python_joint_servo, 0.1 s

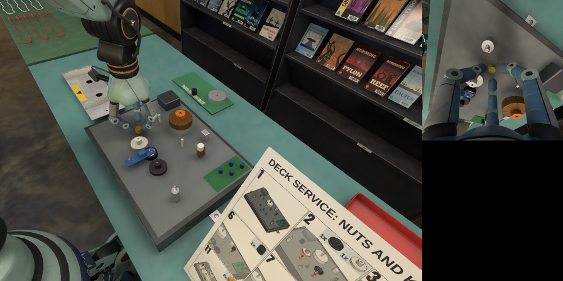R joints -22 0 127 -6 43 31, 307 130 880, -1 0 -100, 100 -8 -1, 27, tips 0 -21 147, 19 10 146, -19 11 146. Torso joints 155. Base. Camera 138 -286 1295, 49 45 -75, 72 -69 6
arm.servo_j([-0.390, 0.008, 2.210, -0.100, 0.747, 0.533])
arm.gripper.move(0.027)
arm.move_thumb(0.000, -0.021, 0.147)
arm.move_index(0.019, 0.010, 0.146)
arm.move_middle(-0.019, 0.011, 0.146)
torso.move(0.155)
base.move(0.000, 0.000, 0.000)

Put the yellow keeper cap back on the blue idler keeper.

arm.servo_j([-0.389, 0.016, 2.215, -0.102, 0.735, 0.534])
arm.move_index(0.018, 0.010, 0.146)
